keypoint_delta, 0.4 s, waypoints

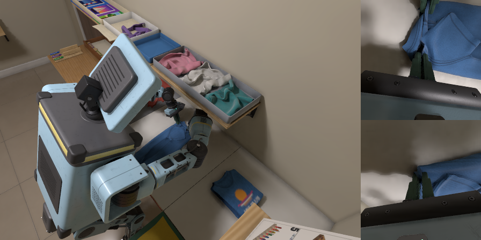R 107 1053 809, -16 98 14, -66 0 -75, 8. L 21 1032 886, 32 91 -28, -71 3 -70, 3. Base. Camera 1831, 3 75 66, 100 -3 0

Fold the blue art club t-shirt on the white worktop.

R498496494502498510496499503 L500500500503500503497500497 B500500500
